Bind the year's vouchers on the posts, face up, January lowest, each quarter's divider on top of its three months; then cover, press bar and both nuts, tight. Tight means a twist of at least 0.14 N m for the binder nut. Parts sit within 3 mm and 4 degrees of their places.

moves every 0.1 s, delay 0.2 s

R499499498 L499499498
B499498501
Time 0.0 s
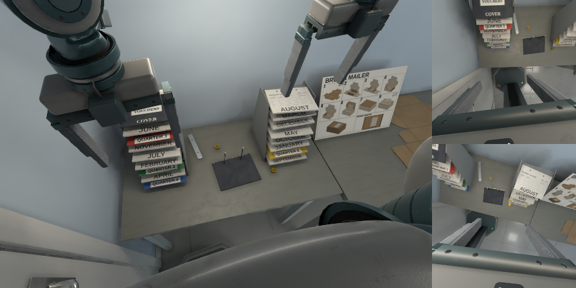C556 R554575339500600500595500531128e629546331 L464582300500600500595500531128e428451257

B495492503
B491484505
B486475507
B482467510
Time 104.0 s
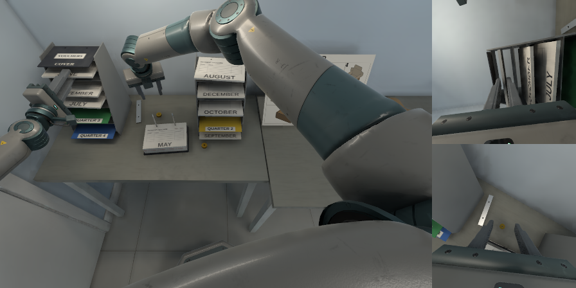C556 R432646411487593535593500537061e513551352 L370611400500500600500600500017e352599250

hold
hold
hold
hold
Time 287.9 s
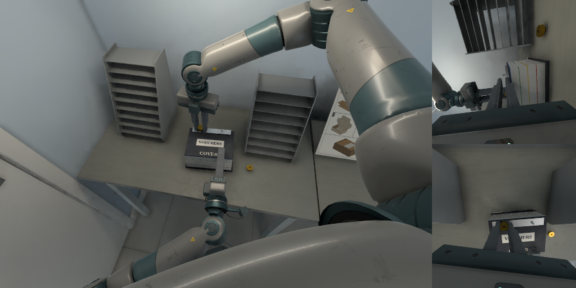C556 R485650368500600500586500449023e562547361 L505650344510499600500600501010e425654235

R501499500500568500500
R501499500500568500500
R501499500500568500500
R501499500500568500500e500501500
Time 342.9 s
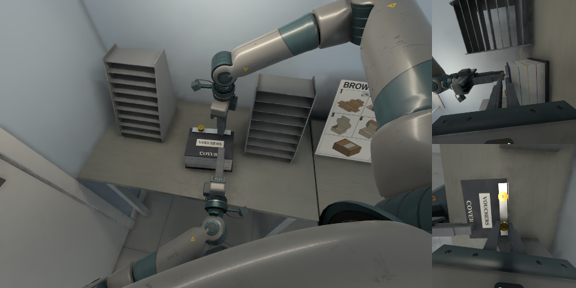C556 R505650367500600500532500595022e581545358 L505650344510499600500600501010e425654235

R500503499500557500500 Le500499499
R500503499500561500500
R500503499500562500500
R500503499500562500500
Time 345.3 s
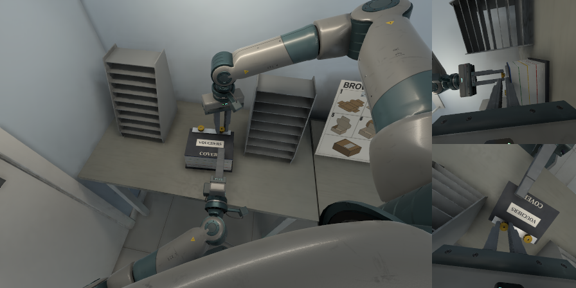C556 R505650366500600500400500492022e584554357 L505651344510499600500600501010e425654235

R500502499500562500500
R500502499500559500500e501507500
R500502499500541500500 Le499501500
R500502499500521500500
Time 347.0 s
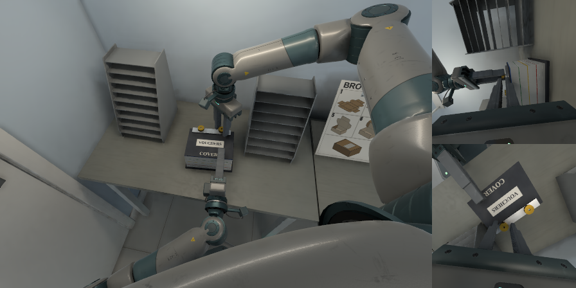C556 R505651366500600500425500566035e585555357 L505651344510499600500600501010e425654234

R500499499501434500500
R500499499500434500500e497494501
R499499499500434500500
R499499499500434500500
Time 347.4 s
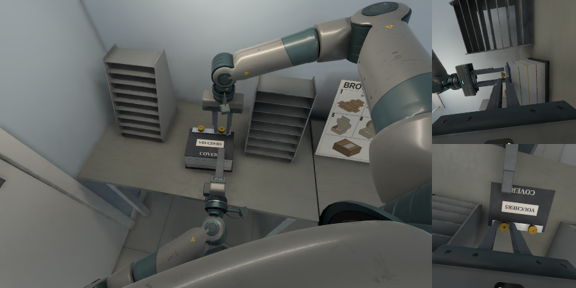C556 R505651366500600500400500502035e585555357 L505651344510499600500600501010e425654234

R499500498500434500500e496494501
R499499499500434500500 Le499502500
R499499499500434500500e496493501
R500500499500435500500 Le499506500
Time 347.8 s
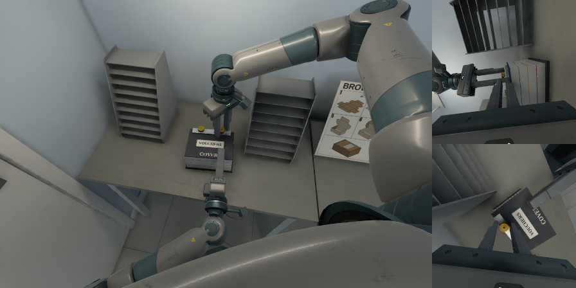C556 R505652366500600500437500423035e584554357 L505652344510499600500600501010e425654234

R499498499500435500500e497493501
R500500499500434500500 Le499506500
R499498499500434500500
R500499499500434500500e497495501
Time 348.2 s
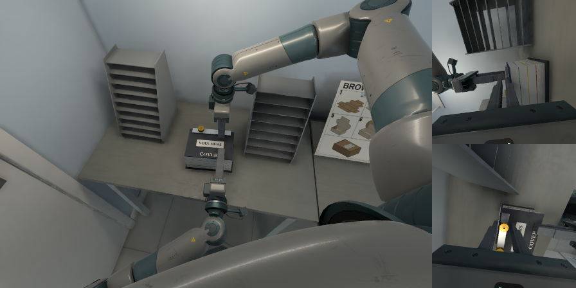C556 R505652366500600500511500401035e583551357 L505651344510499600500600501010e425654234

R500499499500434500500
R500499499500434500500
R500500499500434500500e496495501
R499499499500438500500 Le499502500
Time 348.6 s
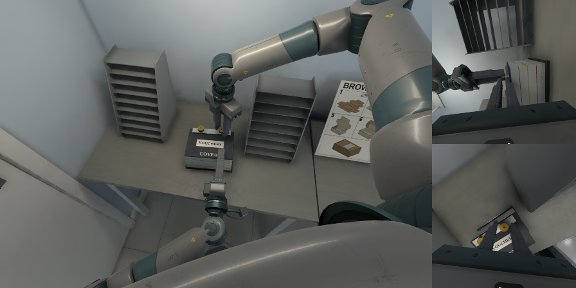C556 R505651366500600500573500432035e582549358 L505651344510499600500600501010e425655234

R499499499500457500500
R499499499500478500500
hold
hold
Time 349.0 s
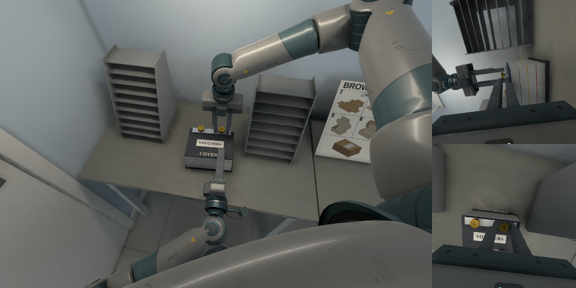C556 R505651366500600500600500492035e582548358 L505651344510499600500600501010e425654234

hold
R500500499501482500500
R500500499501462500500
R500499499500449500500e497496501
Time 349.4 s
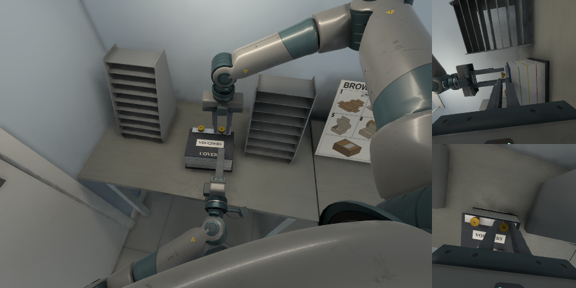C556 R505651366500600500600500494035e582548358 L505651344510499600500600501010e425654234

R500499499500445500500 Le499500500
R500499499500445500500e495495501
R500500499500444499500
R499498500501444500500
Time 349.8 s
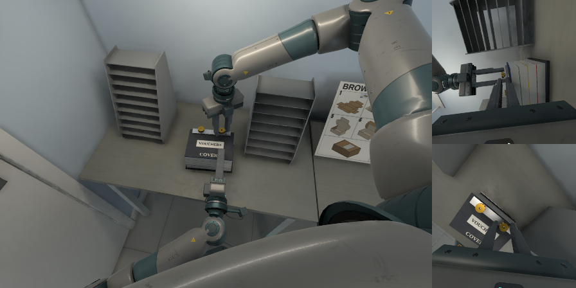C556 R505652366499600500586501551035e582547358 L505652344510499600500600501010e425654234

R499499499500447500500
R500499499500463500500
R500499499
hold
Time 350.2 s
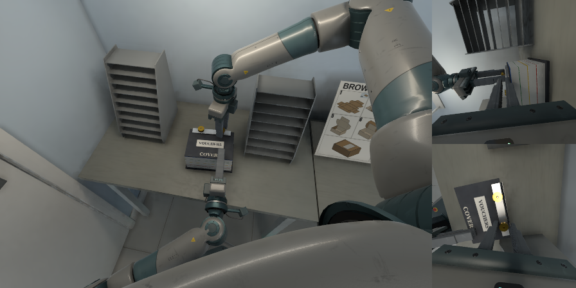C556 R505652366500600500536500593035e581547358 L505651344510499600500600501010e425654234

R499499499501499500465
hold
hold
hold
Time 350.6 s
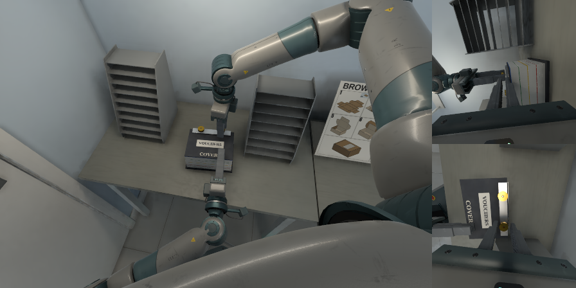C556 R505652366500600500527500596023e581546358 L505651344510499600500600501010e425654234

R500499499500504500500
R499499499500521500500e498499500
R499499499500542500500 Le499503500
R499499499500556500500
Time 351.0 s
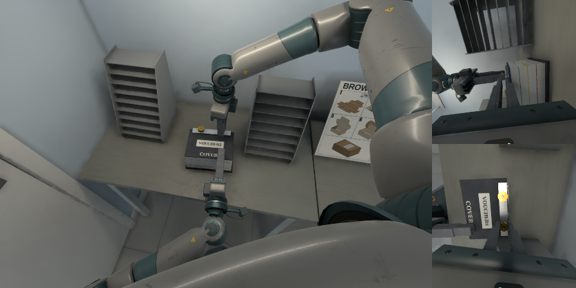C556 R505652366500600500530500595022e581546358 L505651344510499600500600501010e425654234

R499499500500562500500
R500499500500563500500
R500499500500563500500
R500499500500563500500
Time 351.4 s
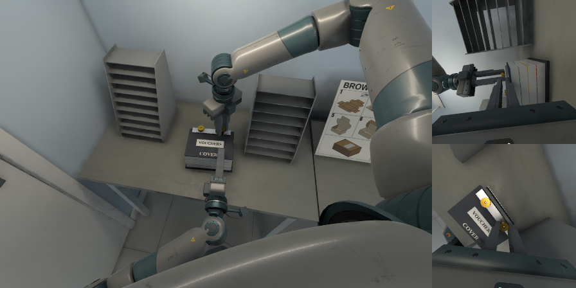C556 R505651366500600500582500557022e581545358 L505651344510499600500600501010e425654234

R500499500500563500500e501504500
R500499500500563500500
R500499499500563500500
R500499499500563500500e502504500
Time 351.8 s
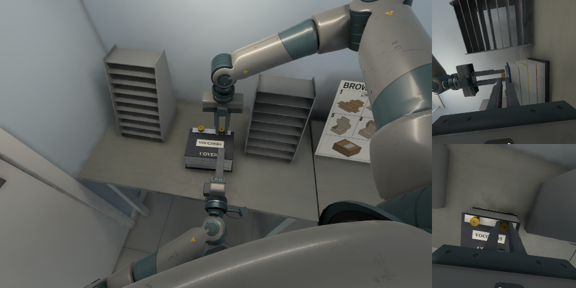C556 R505652366500600500599500484022e582548358 L505651344510499600500600501010e425655234

R500499499500563500500
R500499499500563500500
R500499499500563500500e502505500
R500499499500563500500
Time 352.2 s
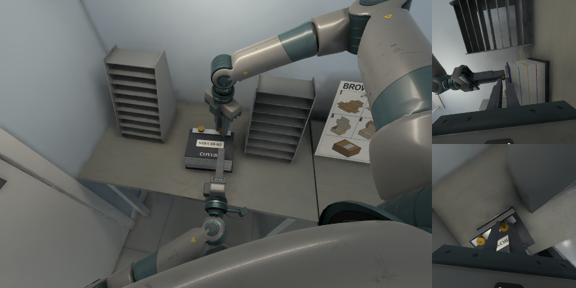C556 R505652366500600500560500420022e582550358 L505651344510499600500600501010e425654234

R500499499500563500500
R500499499500563500500e502504499
R500499499500563500500 Le499498500
R500499499500563500500e501504500
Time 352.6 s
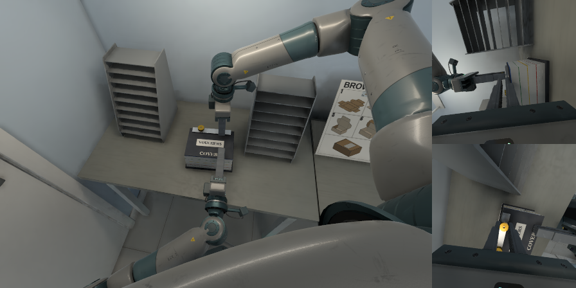C556 R505651366500600500487500401022e583551357 L505650344510499600500600501010e425654234

R500499499500563500500 Le499505501
R500499499500563500500
R500499499500563500500
R500499499500563500500
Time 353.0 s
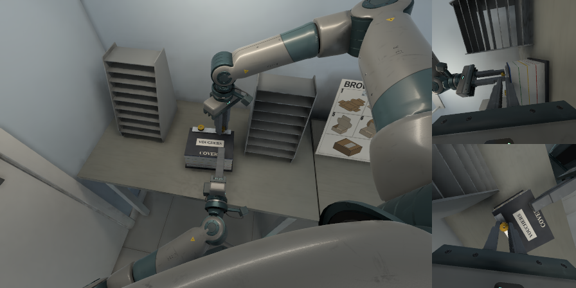C556 R505651366500600500422500437022e584552357 L505650344510499600500600501010e425655234

R500499499500563500500
R500499499500563500500e501506499
R500499499500563500500 Le500500499
R499498499500563500500
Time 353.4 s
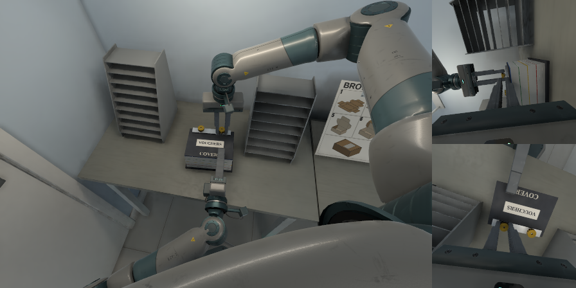C556 R505651366500600500400500509022e584555357 L505651344510499600500600501010e425654234

R499498499500559500500e500505500
R499498499500542500500
hold
hold
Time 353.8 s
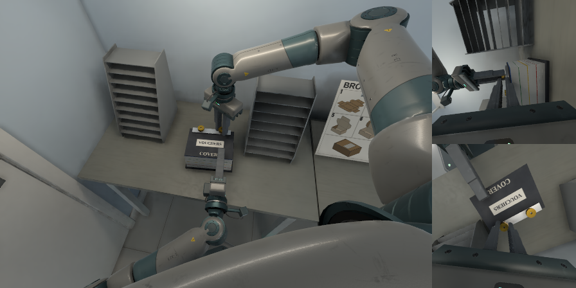C556 R505651366500600500432500574022e585557356 L505650344510499600500600501010e425654234

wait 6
R498497499
hold
hold
R498497499500500500515
R498497499500500500513
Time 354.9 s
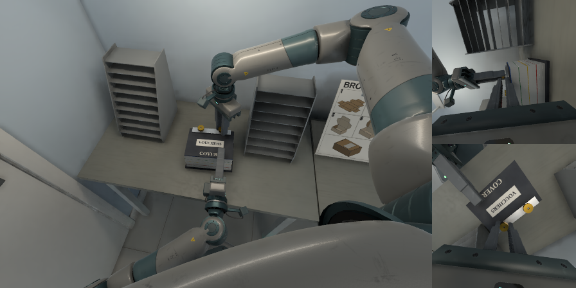C556 R505651366500600500441500581022e585556357 L505650344510499600500600501010e425654234

hold
hold
R500500499500489500500
R500500499500468500500
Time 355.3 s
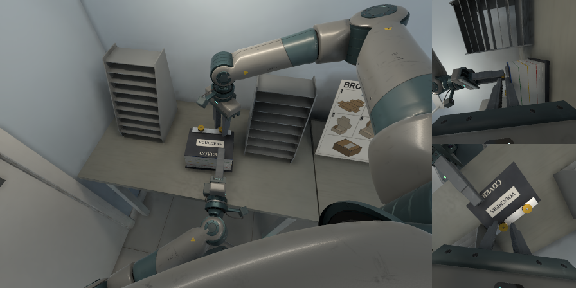C556 R505650366500600500441500581035e585556357 L505650344510499600500600501010e425654234

R500500499500450500500
R500499499501440500500e497494501
R500499499501438500500
R500499499500437500500
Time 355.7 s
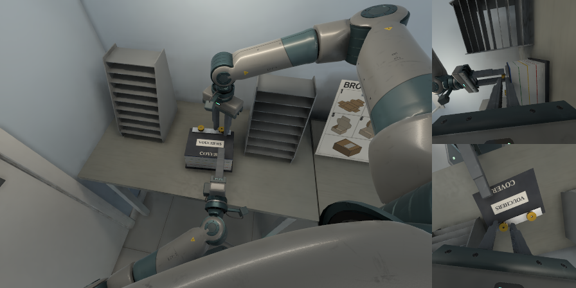C556 R505651366500600500414500551035e585556357 L505650344510499600500600501010e425654234

R500499499500437500500e497494501
R499499499500437500500
R499499499500437500500
R500499499500437500500
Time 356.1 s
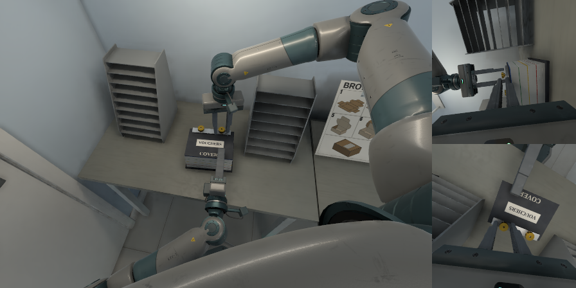C556 R505651366500600500403500477035e584554357 L505651344510499600500600501010e425655234

R500499499500437500500e497494501
R500499499500437500500
R499499499500437500500
R499500499500438500500
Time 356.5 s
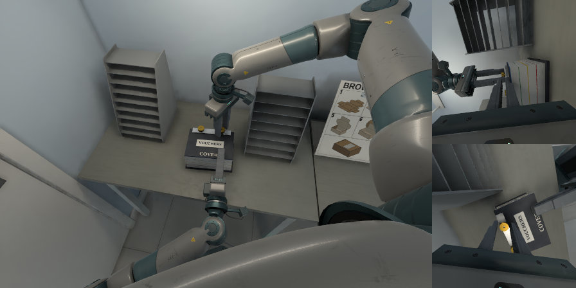C556 R505651366500600500446500416035e584553357 L505651344510499600500600501010e425655234

R499499499500438500500e497495501
R500499499500437500500
R500499499500437500500
R500499499500437500500e497495501
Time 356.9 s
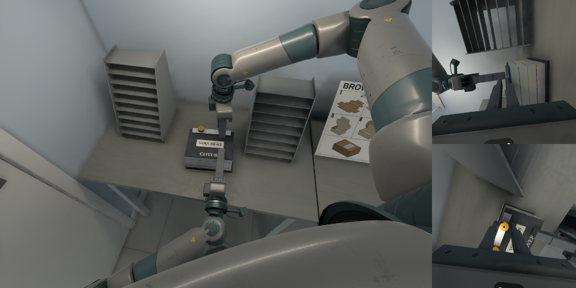C556 R505652366500600500528500404035e583551358 L505651344510499600500600501010e425654234

R500499499500437500500 Le499503501
R499499499500437500500
R500499499500437500500e497496501
R499498499500437500500 Le499501500
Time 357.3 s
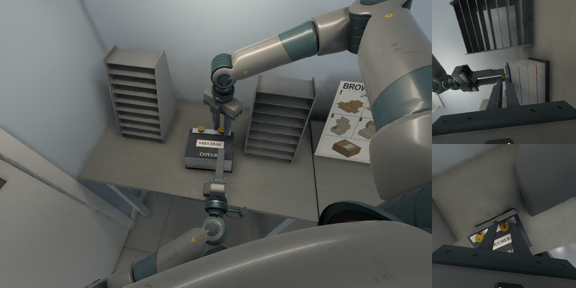C556 R505651366500600500582500443035e582549358 L505651344510499600500600501010e425654234

R500499499501437500500e496494501
R499500499501437500500 Le500504500
R499499500500437500500
R500500499500437499500e496497501
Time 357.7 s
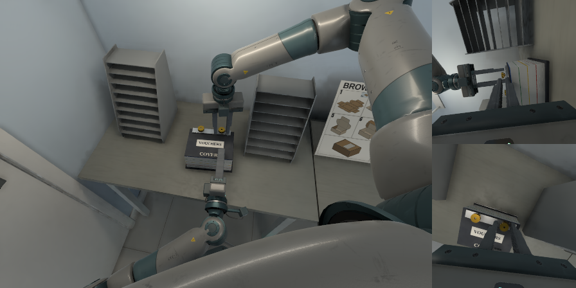C556 R505652366499600500597501525035e581547358 L505651344510499600500600501010e425654234

R500499499500437499500
R500499499500437500500
R500499499500449500500
R500499499500469500500
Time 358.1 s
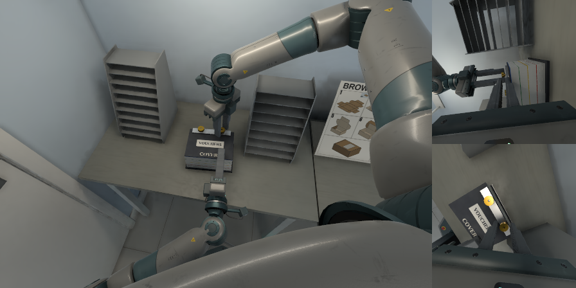C556 R505652366500600500560500580035e581547358 L505651344510499600500600501010e425655234

hold
hold
R499499499500500500465
hold
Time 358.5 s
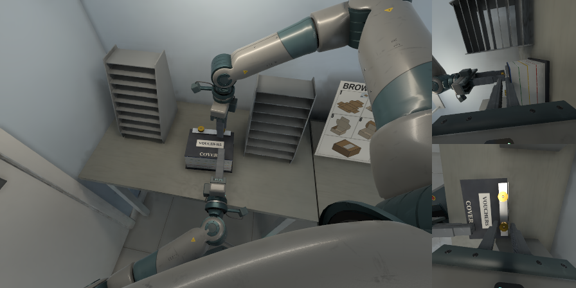C556 R505652366500600500527500596035e581547358 L505651344510499600500600501010e425654234

hold
hold
R499499499501511500500e498498500
R499499499501532500500 Le499503500
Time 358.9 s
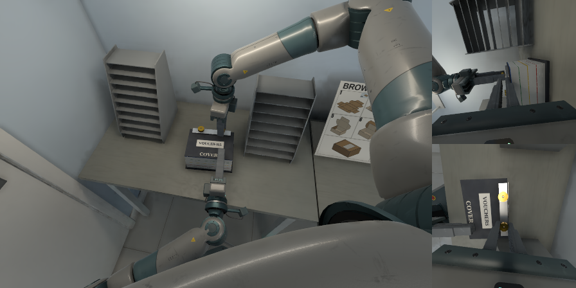C556 R505652366500600500527500596023e581547358 L505651344510499600500600501010e425654234

R499499499500550500500
R499499499500560500500
R499499499500562500500
R499499499500563500500
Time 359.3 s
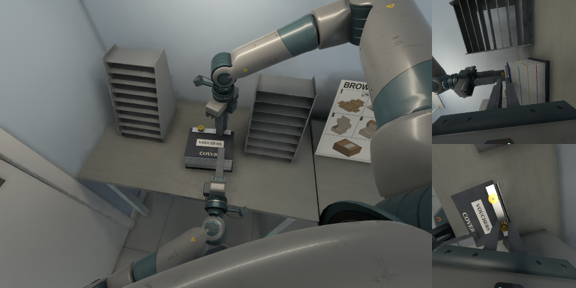C556 R505651366500600500563500578022e580545358 L505651344510499600500600501010e425655234

R499499499500563500500
R499499499500563500500e501504500
R499499499500563500500
R499499499500563500500
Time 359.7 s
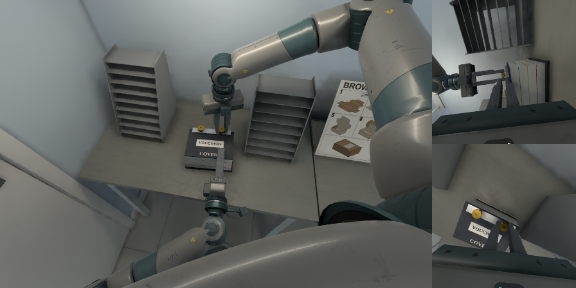C556 R505651366500600500600500503022e581548358 L505651344510499600500600501010e425654234

R499499499500563500500e501504500
R499499499500563500500
R499499499500563500500
R499499499500563501500e502504500
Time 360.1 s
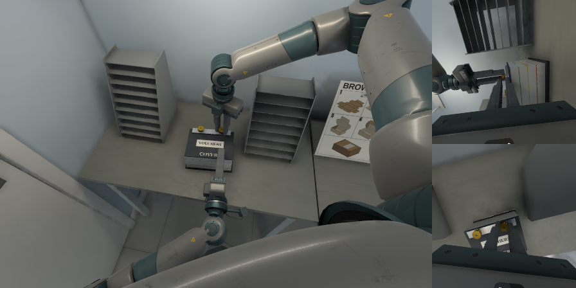C556 R505652366500600500580500440022e582549358 L505651344510499600500600501010e425655234

R499499499500563501500
R499499499500563500500
R498499499500563500500
R498499499500563500500e501504500
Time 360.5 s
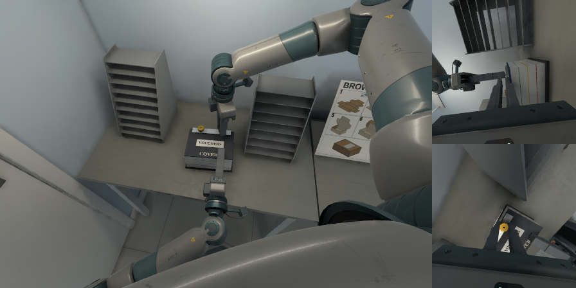C556 R505651366500600500516500401022e582550358 L505651344510499600500600501010e425654234

R498499499500563500500
R498499499501563500500
R498498500501563500500
R498498500501563500500e502505499
